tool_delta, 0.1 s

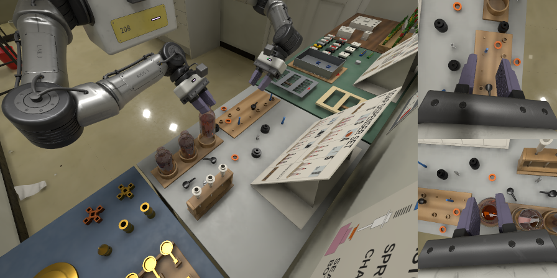R -19 405 460, 60 70 -38, -53 0 -85, 27. L 165 426 596, -54 71 -45, -64 0 77, 32. Base. Camera 608, -3 78 63, 100 3 0

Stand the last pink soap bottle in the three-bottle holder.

R480496508500500500473 L500500500 B500500500
